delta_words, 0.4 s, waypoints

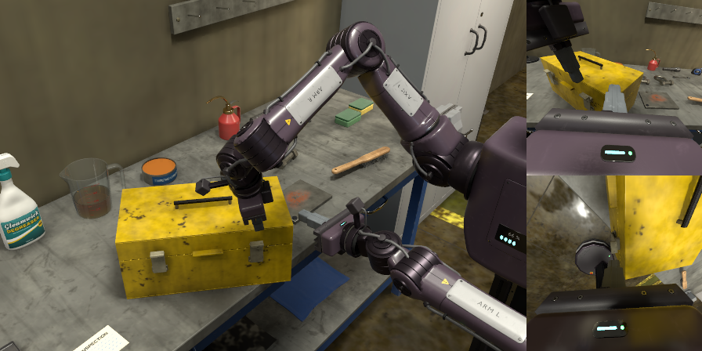R -8 686 847, 18 96 22, -16 -19 97, 0. L 95 678 866, -69 14 71, 72 -1 70, 0. Camera 904, 0 55 83, 100 0 0

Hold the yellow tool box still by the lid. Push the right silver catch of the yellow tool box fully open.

R right 2 up 1 near 1 tipaway 0 open 1 L left 6 down 1 away 4 tipaway 0 open 1
